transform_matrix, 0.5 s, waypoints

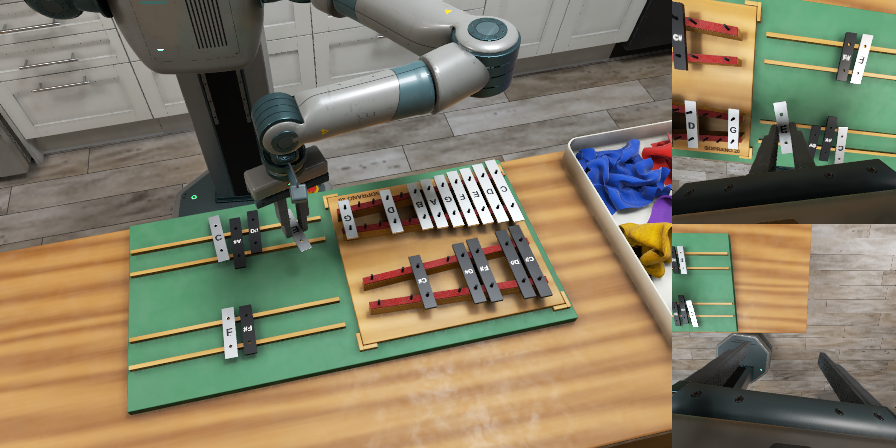R 480 -364 1140, 0 0 -100, 0 -100 0, 128. L 516 192 903, 1 -1 -100, 40 -92 1, 21. Base. Camera 1095 259 1727, -57 1 -82, 6 100 -3
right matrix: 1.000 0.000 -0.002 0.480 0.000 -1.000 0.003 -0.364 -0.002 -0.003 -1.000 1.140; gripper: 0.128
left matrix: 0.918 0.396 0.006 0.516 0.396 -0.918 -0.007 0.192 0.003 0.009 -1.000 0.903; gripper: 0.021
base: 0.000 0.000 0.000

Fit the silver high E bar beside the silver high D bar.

right matrix: 1.000 0.000 -0.002 0.480 0.000 -1.000 0.001 -0.364 -0.002 -0.001 -1.000 1.141
left matrix: 0.987 0.158 0.003 0.476 0.158 -0.987 0.000 0.323 0.003 0.001 -1.000 0.901; gripper: 0.000
